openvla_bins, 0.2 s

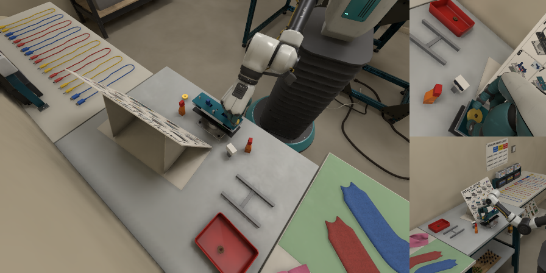R 109 -56 631, 5 48 88, -61 71 -35, 8, tips 14 31 124, 16 63 125, 7 45 63, -10 43 56, -22 41 51. Base. Camera 630, 2 -50 -87

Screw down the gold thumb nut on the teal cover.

128 128 128 132 168 204 0 128 128 128 128 128 128 128 128 128 128 128 128 128 128 128 128 128 128
